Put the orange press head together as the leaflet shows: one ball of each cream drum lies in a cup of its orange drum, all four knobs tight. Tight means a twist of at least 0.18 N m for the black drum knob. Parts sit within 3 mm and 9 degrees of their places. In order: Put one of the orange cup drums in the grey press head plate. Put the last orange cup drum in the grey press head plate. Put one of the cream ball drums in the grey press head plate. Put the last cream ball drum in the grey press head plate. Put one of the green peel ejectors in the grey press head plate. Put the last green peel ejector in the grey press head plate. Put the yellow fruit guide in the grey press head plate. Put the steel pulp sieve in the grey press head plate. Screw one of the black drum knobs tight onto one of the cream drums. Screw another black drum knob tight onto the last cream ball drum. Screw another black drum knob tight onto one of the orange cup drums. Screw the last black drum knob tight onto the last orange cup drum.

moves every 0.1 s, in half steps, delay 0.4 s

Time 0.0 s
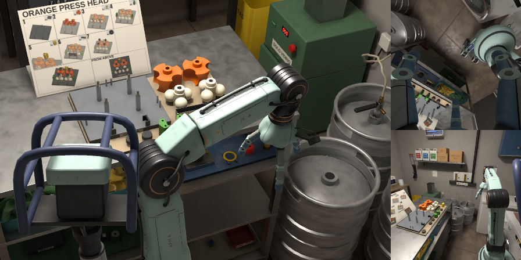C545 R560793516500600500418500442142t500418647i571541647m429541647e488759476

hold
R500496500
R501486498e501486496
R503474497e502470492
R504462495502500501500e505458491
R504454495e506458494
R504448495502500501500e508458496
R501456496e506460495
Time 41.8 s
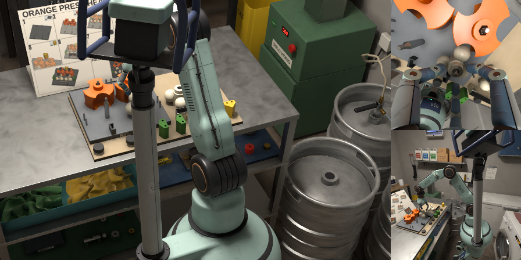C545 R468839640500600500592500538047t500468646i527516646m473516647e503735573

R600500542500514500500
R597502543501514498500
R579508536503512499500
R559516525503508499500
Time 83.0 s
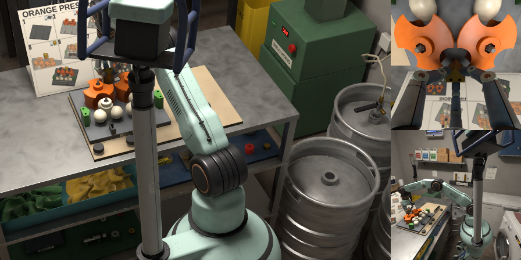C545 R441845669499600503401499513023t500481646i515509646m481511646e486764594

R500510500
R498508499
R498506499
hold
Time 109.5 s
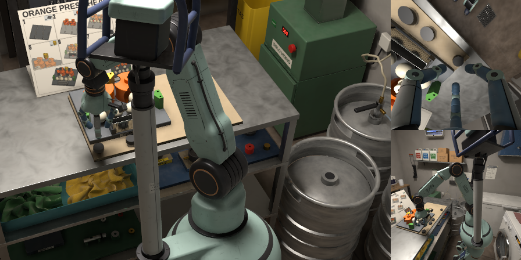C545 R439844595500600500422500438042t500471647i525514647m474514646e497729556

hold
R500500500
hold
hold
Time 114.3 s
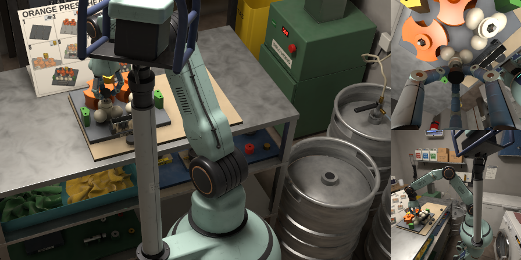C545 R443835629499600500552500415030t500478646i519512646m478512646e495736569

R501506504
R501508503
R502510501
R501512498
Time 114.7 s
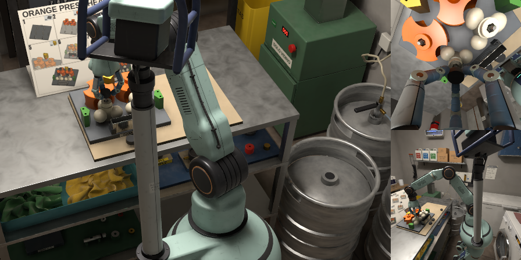C545 R443835629499600500552500415031t500478647i519512646m478512646e495736569

R500510500
R500510500
R500510500
R499510497
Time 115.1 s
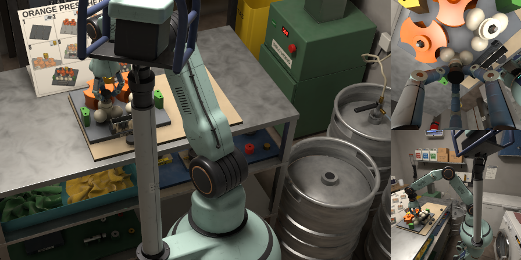C545 R443836630500600500552500415031t500478647i519512646m478512646e494736570

R501508498
hold
Rt500509496i491494496m510494496
Rt500510496i490493496m511494496
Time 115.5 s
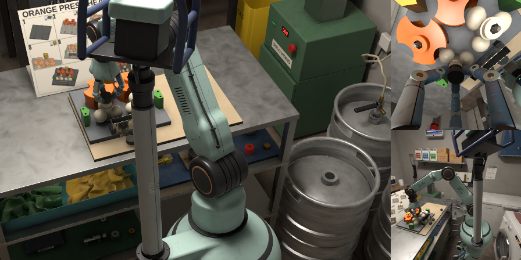C545 R443839630499600500552500415030t500478647i519511646m478512646e494737571

Rt500511495m512493495
R500502500500522500500
R500502500498564499500
R501502498498594499500t500510496i489493495m511493495
R501502498500602500500
R500502500500604500500
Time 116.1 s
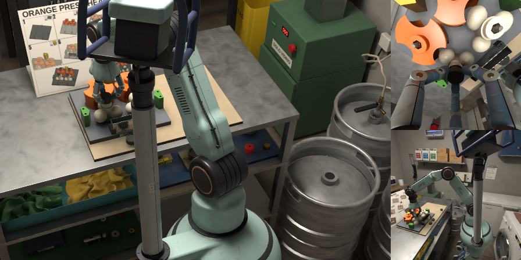C545 R443839630499600500552501415030t500478647i519511646m478511646e494737571

R500502500500602500500
R500502500500602500500
R500502500500602500500
R500502500498602499500
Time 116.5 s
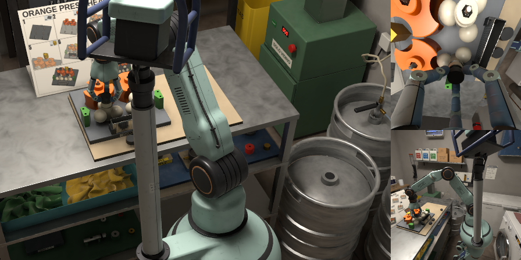C545 R443839630500600500493500400030t500478646i519510646m479512646e494737571

R499502502498604499500
R499502502500602500500
R499502502500602500500i488494495m510491495
R501502503500602500500
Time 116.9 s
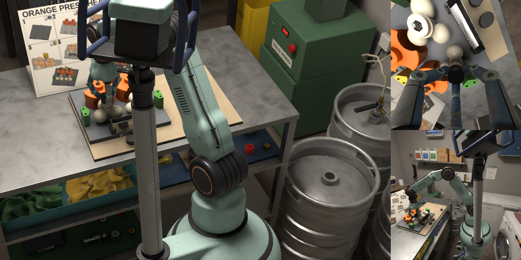C545 R443839629500600500425500434030t500478646i520511646m479512646e494737571

R501502503500602500500
R501502503500602500500
R501500503500602500500
R501502503500604500500
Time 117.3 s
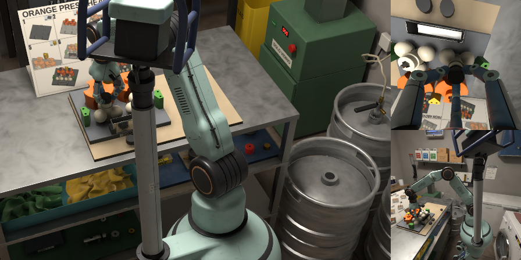C545 R443839629500600500400500507030t500478646i520510646m480512646e493737571

R502502501500604500500
R502500501500604500500
R502502501501602498500i487495495m509491496
R502502501501604498500
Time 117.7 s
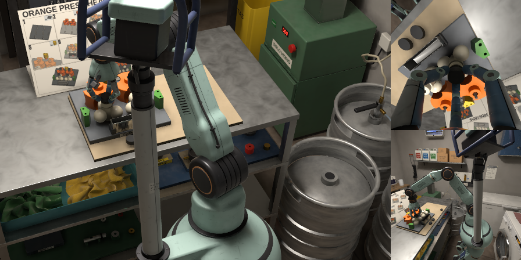C545 R443839629500600499434500575030t500478646i520511646m480512646e493737571

R504502501500606500500
R504502501500602500500
R504500501500602500500
R502502501500602500500
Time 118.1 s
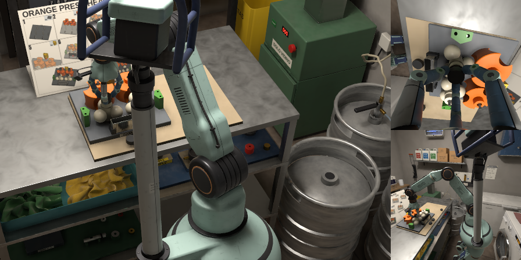C545 R443840629500600500506500600030t500478646i520511646m480512646e493737571

R503502499500602500500
R503502499500602500500
R503502499501602498500
R503500499499602497500
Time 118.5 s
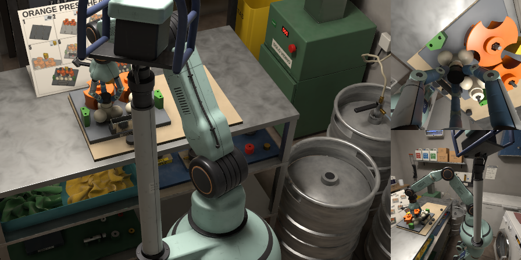C545 R443839630500600500576501565030t500477647i520511646m479511646e493737571

R503502499498602499500
R503502499500580500500
R501502498500538500500
hold
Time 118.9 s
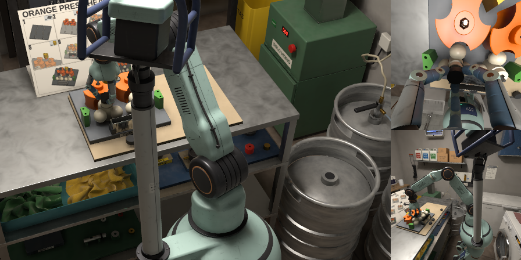C545 R443840630500600500600500493030t500477647i519511646m479511646e493737571

hold
R500500500500500500500i490494496m511494495
hold
hold
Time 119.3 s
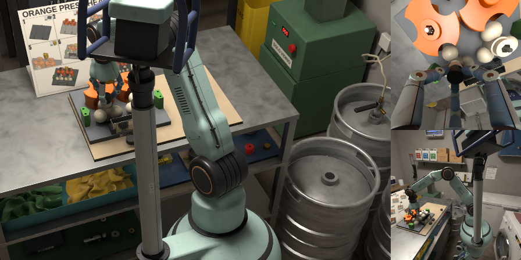C545 R443840630500600500581500441030t500477647i519511646m478510646e493737571

hold
R501500498500498500500t500509496i491495496m509494496
R499502497t500504499i496498499m504497499
R499502497500496500500t500499500i501500500m499500500
R499500497500488500500t500497500i502501500m498502500
R497502497500452500500t500496500i504502500m496503500
R499502497500412500500t500495500i506504500m495504500
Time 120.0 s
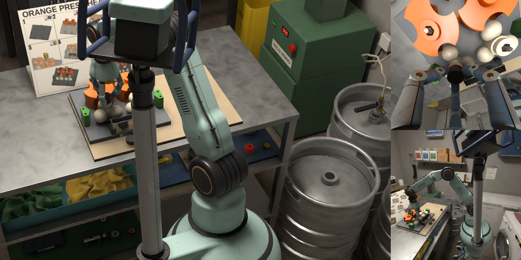C545 R443840630500600500581500441030t500477647i519511646m479511646e493737571

R500500500500396500500m497502500
R500498500500392500500m499501500
R500500500500392500500i501500500
R500500500500392500500
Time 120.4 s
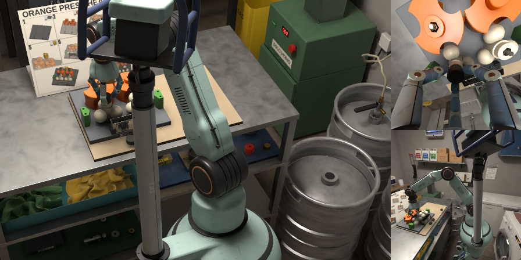C545 R443840629500600500590500456036t500474647i522513647m477512646e493737571

R500500500500392500500i499500500
R499500502500390500500
R499500502500392500500
R500500500500392500500
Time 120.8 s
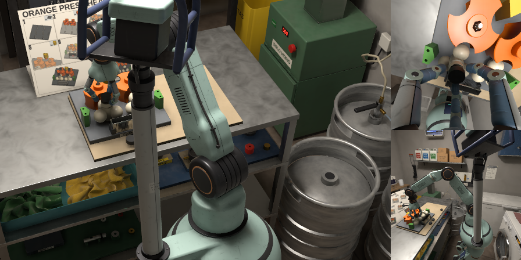C545 R443840629500600500594500535045t500470647i527515647m474514646e493737571

R500500500500392500500
R500500500500392500500
R500500500500392500500
R500500500500390500500
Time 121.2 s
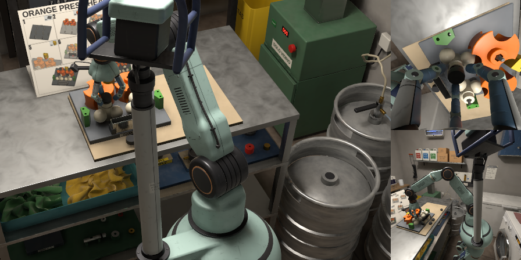C545 R442840629500600500538500593044t500470647i526515647m474514646e493737571

R500500500500390500500
R500500500500392500500
R500500500501392498500
R500500500501392498500
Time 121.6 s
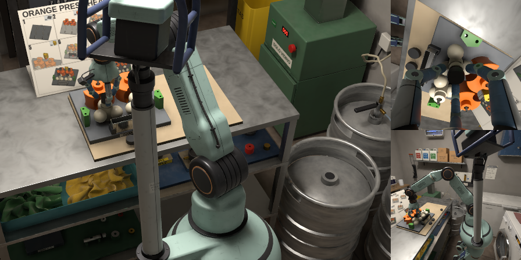C545 R442840629500600500458500591044t500470647i526515647m474514646e493737571

R500500500500390500500
R500500500500392500500
R500500500500390500500
R501500498500390500500
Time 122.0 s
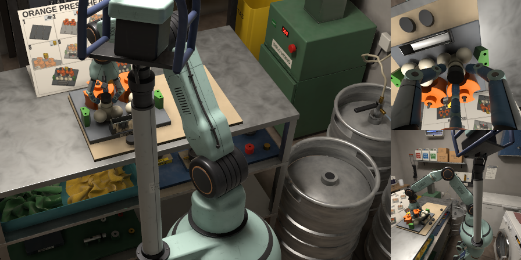C545 R443840629500600500404500529044t500470647i526515647m474514646e493737571

R501500498500392500500
R500500500500392500500
R500500500500390500500
R500500500500392500500
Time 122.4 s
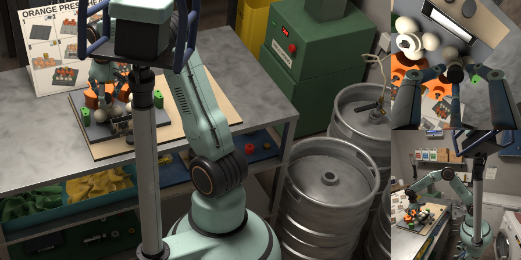C545 R442840629500600500414500449044t500470647i526515647m474514646e493737571

R500500500500394500500
R500500500500398500500
R500500500500436500500
R500500500500478500500
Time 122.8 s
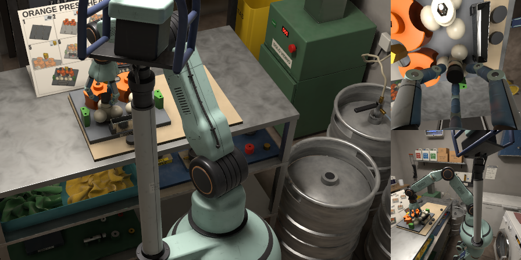C545 R443840629500600500481500402044t500470647i526515647m474514646e493737571

hold
hold
Rt500506500i496497500m504498500
hold
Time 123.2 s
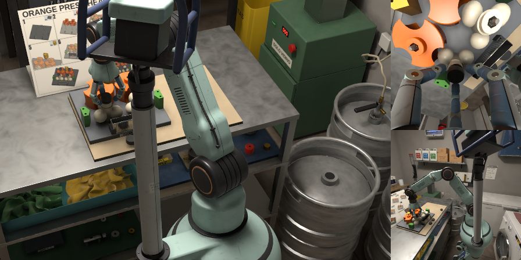C545 R443840629500600500546500411044t500470647i526515647m474514646e493737571

Rt500506500i495497500m504498500
Rt500501500i495497500m504498501
Rt500500499i495497500m504498500
Ri500500499m505498500
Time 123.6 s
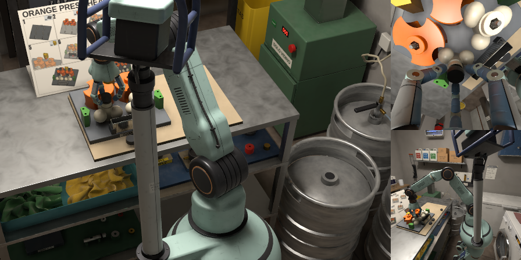C545 R443840629500600500547500412040t500473647i524514647m475514646e493737571

R500500500500508500500i500500499m503499499
R500500500500546500500t500506498i494496497m505498498
R501500503500588500500t500509497i488494496m508495496
R499500502500606500500t500509498i488494496m508494496
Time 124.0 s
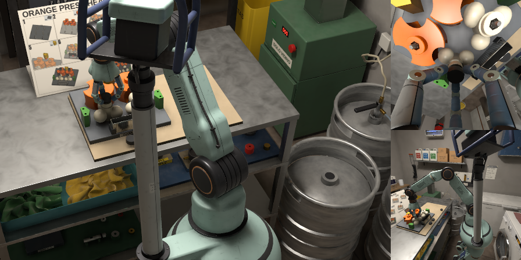C545 R443840629500600500547500412033t500474647i521512647m479511647e493737571

R500500500500608500500t500509497i488494495m510492495
R500500500500608500500t500510496i487492494m511492494
R500500500501608498500m512491494
R500500500501610498500
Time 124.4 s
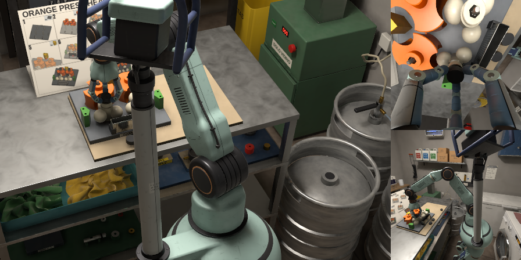C545 R443840629500600500504500400030t500476646i520511646m481512647e493737571

R500500500500608500500
R502500501500610500500
R503498499500610500500
R503498499500608500500
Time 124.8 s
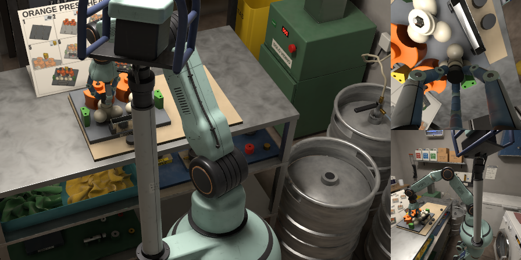C545 R442840629500600500429500430030t500476646i519511646m481511646e493737571

R503500499500610500500
R501500498500608500500
R501500498500610500500
R501500498500608500500
